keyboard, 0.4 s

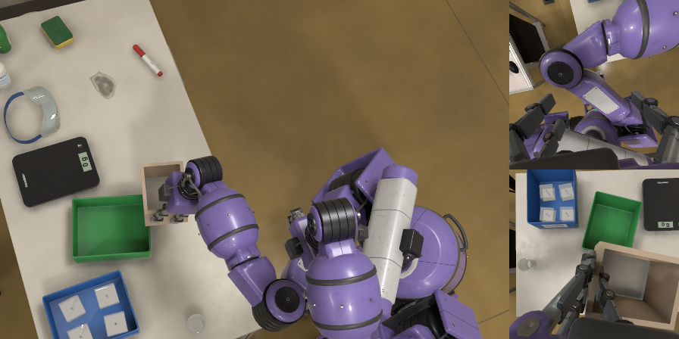R -56 1535 501, -36 93 -11, -15 7 99, 9. L 242 1224 320, 0 100 0, -37 0 93, 128. Camera 1745, 10 92 38, 99 -11 0

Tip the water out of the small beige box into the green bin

R> a38 r16 s13 k11 e10 j7 x8
